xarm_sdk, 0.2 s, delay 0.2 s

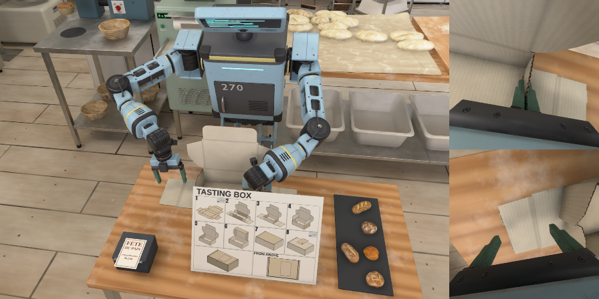R 476 -253 59, 5 14 -99, -2 99 14, 100. L 454 102 32, -55 -1 -83, -2 100 0, 2. Base. Camera 1544 196 1164, -75 -15 -64, -17 98 -4
right.set_servo_cartesian([475.6, -253.1, 59.2, 172.0, 3.0, -179.5])
right.set_gripper_position(775)
left.set_servo_cartesian([454.2, 101.6, 31.8, -179.9, -33.6, -179.0])
left.set_gripper_position(18)
base.move(0.0, 0.0, 0.0)

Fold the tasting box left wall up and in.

right.set_servo_cartesian([477.0, -255.1, 37.1, 171.1, 2.9, -179.6])
left.set_servo_cartesian([450.3, 102.3, 21.8, -177.7, -34.1, -180.0])
left.set_gripper_position(23)
base.move(0.0, -0.1, 0.0)
